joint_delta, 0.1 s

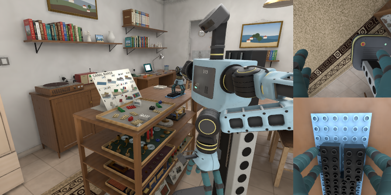R joints -58 32 95 78 -121 100 -23, -62 -724 24, 5 -6 -100, -61 79 -8, 78, tips 19 -47 131, 19 47 131, -19 47 131, -19 -47 131. L joints 71 101 -92 137 -103 74 -52, 283 342 -1, 0 0 -100, 0 -100 0, 112, tips 19 66 131, 19 -66 131, -19 -66 131, -19 66 131. Torso joints 668. Base. Camera 544 734 421, -19 -94 -27, -98 20 -2

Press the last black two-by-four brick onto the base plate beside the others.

R496510500486503509499501t500501500i500500500m500500500r500500500 B500500500
